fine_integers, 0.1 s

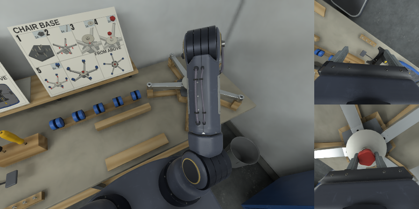R 490 -493 900, 0 0 -100, 84 -54 0, 47. L 228 423 1084, 0 0 -100, -48 88 0, 110. Base. Camera 37 -31 1507, 51 -24 -82, -43 -90 0
49019,-49252,90042,-27601,-14983,-6,4702,22782,42315,108355,-7811,30389,5,11000,0,0,0

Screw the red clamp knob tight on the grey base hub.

49034,-49225,90070,-29648,-10351,6,3735,22762,42337,108342,-7811,30388,-16,11000,9,0,-1
